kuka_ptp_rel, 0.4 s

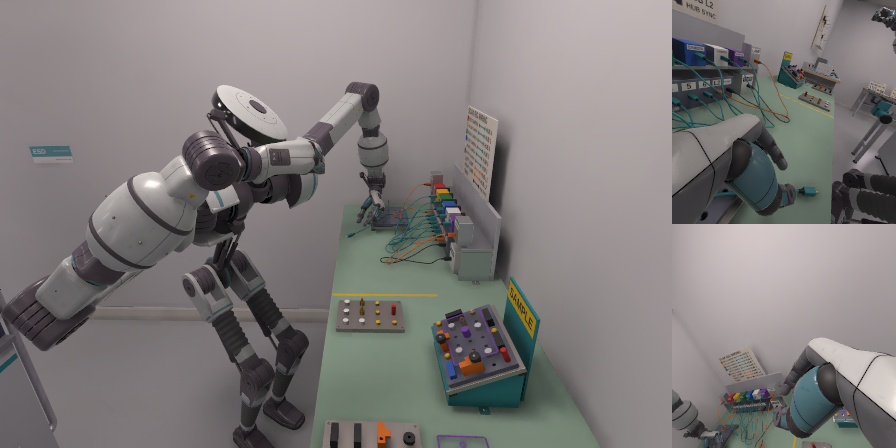R joints 98 74 -28 121 137 -59 40, 495 -186 549, -36 80 -48, 86 48 16, 9, tips 21 37 153, 23 79 155, 9 54 92. L joints 19 125 -81 108 -150 -73 -114, 165 582 61, -25 -69 -68, -94 33 2, 13, tips 21 -35 153, 23 -81 155, 9 -55 93. Torso joints 392. Base. Camera 1070 -854 786, -55 74 -40, 81 58 -4

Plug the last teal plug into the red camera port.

R: PTP_REL {A1 0.11, A2 -0.04, A3 0.02, A4 -0.05, A5 -0.01, A6 -0.06, A7 0.07}
R: GRIP(9.4)
L: PTP_REL {A1 -2.85, A2 0.20, A3 1.81, A4 0.37, A5 -0.02, A6 0.56, A7 -1.18}
